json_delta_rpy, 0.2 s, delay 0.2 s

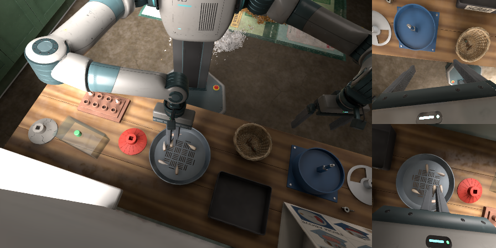R 581 -68 86, 28 -5 -96, -21 -98 0, 11. L 521 433 158, 0 0 -100, 0 -100 0, 128. Base. Camera 847 -25 851, -40 1 -91, -4 100 2

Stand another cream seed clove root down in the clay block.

{"right": {"position": {"x": -23.5, "y": -37.3, "z": 2.3}, "rotation": {"roll": 2.0, "pitch": 7.7, "yaw": -1.8}, "grip": 0.06}}
